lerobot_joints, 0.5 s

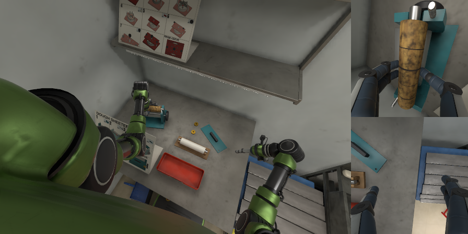R joints 12 6 97 41 -106 75, 518 -239 1029, 17 0 -98, 17 -98 3, 126, tips 0 -75 146, 12 74 147, -12 74 147. L joints 27 20 74 -2 -110 -9, 561 465 1001, 39 13 -91, -86 -30 -41, 37, tips 0 27 144, 12 -27 147, -12 -27 147. Torso joints 842. Base. Head 26 57. Camera 98 32 1834, 48 24 -84, 44 -90 0
{"right_j1.pos": 12.3, "right_j2.pos": 5.7, "right_j3.pos": 96.9, "right_j4.pos": 40.5, "right_j5.pos": -106.0, "right_j6.pos": 74.5, "right_grip.pos": 100, "right_thumb_x.pos": 0.0, "right_thumb_y.pos": -74.9, "right_thumb_z.pos": 145.6, "right_index_x.pos": 11.5, "right_index_y.pos": 73.6, "right_index_z.pos": 146.7, "right_middle_x.pos": -11.5, "right_middle_y.pos": 73.6, "right_middle_z.pos": 146.7, "left_j1.pos": 27.5, "left_j2.pos": 20.3, "left_j3.pos": 74.4, "left_j4.pos": -2.2, "left_j5.pos": -110.3, "left_j6.pos": -8.9, "left_grip.pos": 29, "left_thumb_x.pos": 0.0, "left_thumb_y.pos": 26.8, "left_thumb_z.pos": 144.3, "left_index_x.pos": 11.5, "left_index_y.pos": -27.1, "left_index_z.pos": 146.6, "left_middle_x.pos": -11.5, "left_middle_y.pos": -27.0, "left_middle_z.pos": 146.7, "t1.pos": 841.7, "forward.pos": 0.0, "left.pos": 0.0, "turn_left.pos": 0.0, "pan.pos": 25.8, "tilt.pos": 57.2}

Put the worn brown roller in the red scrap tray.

{"right_j1.pos": 12.3, "right_j2.pos": 5.7, "right_j3.pos": 96.9, "right_j4.pos": 40.5, "right_j5.pos": -106.0, "right_j6.pos": 74.5, "right_grip.pos": 100, "right_thumb_x.pos": 0.0, "right_thumb_y.pos": -74.8, "right_thumb_z.pos": 145.6, "right_index_x.pos": 11.5, "right_index_y.pos": 73.6, "right_index_z.pos": 146.8, "right_middle_x.pos": -11.5, "right_middle_y.pos": 73.6, "right_middle_z.pos": 146.8, "left_j1.pos": 27.8, "left_j2.pos": 16.6, "left_j3.pos": 83.2, "left_j4.pos": -1.6, "left_j5.pos": -110.0, "left_j6.pos": -9.2, "left_grip.pos": 18, "left_thumb_x.pos": 0.0, "left_thumb_y.pos": -8.3, "left_thumb_z.pos": 127.2, "left_index_x.pos": 11.5, "left_index_y.pos": 3.9, "left_index_z.pos": 134.7, "left_middle_x.pos": -11.5, "left_middle_y.pos": 3.0, "left_middle_z.pos": 134.7, "t1.pos": 841.9, "forward.pos": 0.1, "left.pos": 0.0, "turn_left.pos": 0.0, "pan.pos": 25.6, "tilt.pos": 57.2}
